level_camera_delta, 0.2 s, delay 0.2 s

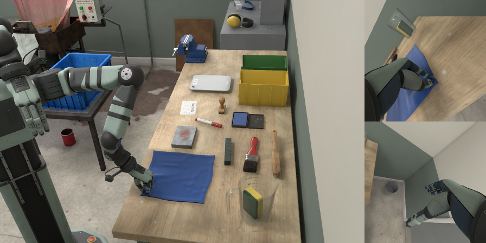R -396 488 744, 0 100 0, 55 0 -83, 81, tips 13 -10 103, 18 89 104, 3 90 105, -11 90 102. L -203 966 947, 1 100 0, -98 1 19, 0, tips 13 -31 104, 14 -45 106, 5 -37 56, -8 -34 50. Camera 980, -4 57 82, 100 7 0

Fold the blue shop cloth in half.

R500500500500500500500 L502493500500500500500t503479491i505523489m500499497r500499497
